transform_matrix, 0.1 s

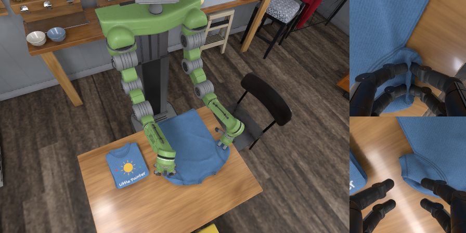R 607 -200 91, 0 0 -100, 42 91 0, 40, tips 18 -28 147, 18 28 147, -18 28 147, -18 -28 147. L 590 222 13, 1 0 -100, -45 89 0, 0, tips 19 9 144, 18 -7 143, -18 -7 143, -18 8 143. Base. Camera 863 -344 1205, -43 27 -86, 44 90 6
right matrix: -0.907 0.421 0.001 0.607 0.421 0.907 0.004 -0.200 0.001 0.003 -1.000 0.091; gripper: 0.040; thumb: 0.018 -0.028 0.147; index: 0.018 0.028 0.147; middle: -0.018 0.028 0.147; ring: -0.018 -0.028 0.147
left matrix: -0.891 -0.453 0.006 0.590 -0.453 0.891 0.005 0.222 -0.007 0.001 -1.000 0.013; gripper: 0.000; thumb: 0.019 0.009 0.144; index: 0.018 -0.007 0.143; middle: -0.018 -0.007 0.143; ring: -0.018 0.008 0.143
base: 0.000 0.000 0.000

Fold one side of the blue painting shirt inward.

right matrix: -0.907 0.421 0.000 0.607 0.421 0.907 0.003 -0.200 0.001 0.003 -1.000 0.091; gripper: 0.039
left matrix: -0.892 -0.452 0.001 0.590 -0.452 0.892 0.002 0.220 -0.002 0.002 -1.000 0.010; thumb: 0.019 -0.012 0.132; index: 0.018 0.021 0.126; middle: -0.018 0.022 0.126; ring: -0.018 -0.022 0.125
